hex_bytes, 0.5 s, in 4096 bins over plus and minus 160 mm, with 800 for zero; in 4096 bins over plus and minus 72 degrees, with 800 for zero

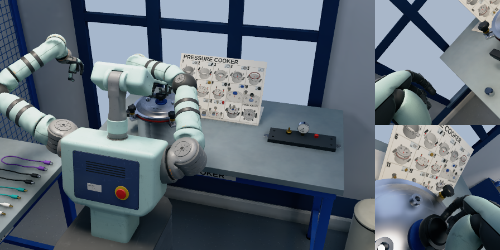R -124 878 1674, 0 100 -1, 94 0 35, 29, tips 12 11 91, 13 68 91, 6 37 55. L -476 783 1678, 0 100 -1, -29 -1 -96, 37, tips 13 -5 95, 13 -73 96, 6 -36 62. Base. Camera 1924, -1 52 85, 100 1 0

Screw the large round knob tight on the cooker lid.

80980F8038078031909BF8067F28087FF81180E8008018358077FB7FF80080080089A800800800800800800800800800800800800
